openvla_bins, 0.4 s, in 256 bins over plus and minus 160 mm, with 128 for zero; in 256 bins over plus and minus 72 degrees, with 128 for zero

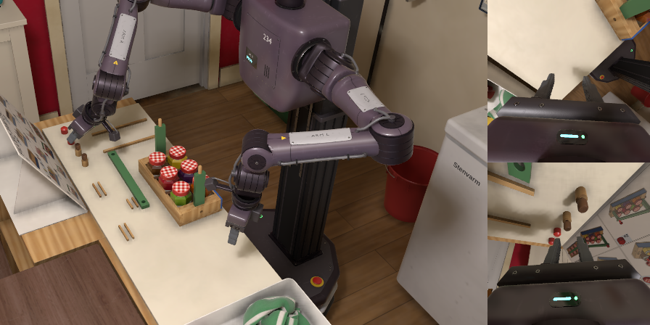R -502 -81 1908, -57 42 71, -47 54 -70, 32. L -17 167 1581, -16 65 74, 32 -67 66, 55. Base. Camera 1280, 7 -77 -64

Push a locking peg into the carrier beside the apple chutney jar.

127 128 129 128 128 128 74 128 128 128 128 128 128 128 128 128 128
